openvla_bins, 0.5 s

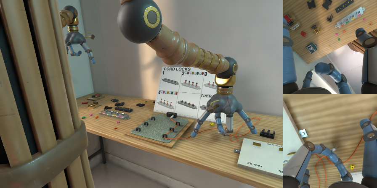R 346 169 755, 8 96 27, 6 -28 96, 0, tips 0 -9 163, 121 0 175, 0 10 164, -128 0 171. L -392 -202 1105, 8 96 27, 93 3 -36, 195, tips 0 110 179, 144 0 159, 0 -110 179, 26 0 114. Base. Camera 419, -8 -96 -27

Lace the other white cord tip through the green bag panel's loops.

123 119 126 128 125 127 0 128 128 128 128 128 128 128 128 128 133 128 130 128 128 128 128 128 128 255 128 128 128 128 128 128 128 128 128 128 128 128 128 128 128
